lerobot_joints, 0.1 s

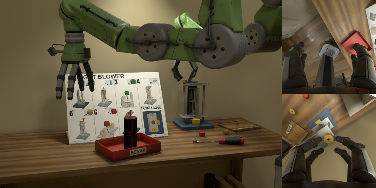R joints 18 25 39 51 119 140 80, 601 -400 1084, 6 -13 -99, 91 42 0, 35, tips 18 -26 147, 18 25 146, -18 23 146, -18 -23 146. L joints 11 -8 88 35 116 153 -139, 516 280 1113, 0 0 -100, 45 -89 0, 126, tips 18 74 147, 18 -74 147, -18 -74 147, -18 74 147. Torso joints 845. Base. Camera -372 916 1298, 68 -71 -18, -72 -69 0
{"right_j1.pos": 18.5, "right_j2.pos": 25.2, "right_j3.pos": 38.7, "right_j4.pos": 51.2, "right_j5.pos": 119.2, "right_j6.pos": 140.4, "right_j7.pos": 79.8, "right_grip.pos": 28, "right_thumb_x.pos": 18.0, "right_thumb_y.pos": -26.0, "right_thumb_z.pos": 146.8, "right_index_x.pos": 18.4, "right_index_y.pos": 25.3, "right_index_z.pos": 146.5, "right_middle_x.pos": -18.4, "right_middle_y.pos": 23.1, "right_middle_z.pos": 145.9, "right_ring_x.pos": -18.4, "right_ring_y.pos": -23.2, "right_ring_z.pos": 146.1, "left_j1.pos": 10.9, "left_j2.pos": -8.0, "left_j3.pos": 88.1, "left_j4.pos": 34.5, "left_j5.pos": 115.9, "left_j6.pos": 152.9, "left_j7.pos": -138.5, "left_grip.pos": 100, "left_thumb_x.pos": 18.4, "left_thumb_y.pos": 74.0, "left_thumb_z.pos": 146.6, "left_index_x.pos": 18.4, "left_index_y.pos": -74.1, "left_index_z.pos": 146.5, "left_middle_x.pos": -18.4, "left_middle_y.pos": -74.1, "left_middle_z.pos": 146.5, "left_ring_x.pos": -18.4, "left_ring_y.pos": 74.1, "left_ring_z.pos": 146.5, "t1.pos": 844.9, "forward.pos": 0.0, "left.pos": 0.0, "turn_left.pos": 0.0}

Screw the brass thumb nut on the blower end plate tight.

{"right_j1.pos": 19.4, "right_j2.pos": 23.2, "right_j3.pos": 41.6, "right_j4.pos": 50.4, "right_j5.pos": 125.7, "right_j6.pos": 136.4, "right_j7.pos": 56.3, "right_grip.pos": 28, "right_thumb_x.pos": 18.0, "right_thumb_y.pos": -25.3, "right_thumb_z.pos": 147.0, "right_index_x.pos": 18.4, "right_index_y.pos": 25.5, "right_index_z.pos": 146.4, "right_middle_x.pos": -18.4, "right_middle_y.pos": 25.3, "right_middle_z.pos": 146.2, "right_ring_x.pos": -18.4, "right_ring_y.pos": -25.2, "right_ring_z.pos": 147.1, "left_j1.pos": 10.9, "left_j2.pos": -7.9, "left_j3.pos": 88.1, "left_j4.pos": 34.6, "left_j5.pos": 116.0, "left_j6.pos": 152.8, "left_j7.pos": -138.5, "left_grip.pos": 100, "left_thumb_x.pos": 18.4, "left_thumb_y.pos": 74.0, "left_thumb_z.pos": 146.6, "left_index_x.pos": 18.4, "left_index_y.pos": -74.1, "left_index_z.pos": 146.5, "left_middle_x.pos": -18.4, "left_middle_y.pos": -74.1, "left_middle_z.pos": 146.5, "left_ring_x.pos": -18.4, "left_ring_y.pos": 74.1, "left_ring_z.pos": 146.5, "t1.pos": 844.9, "forward.pos": 0.0, "left.pos": 0.0, "turn_left.pos": 0.0}
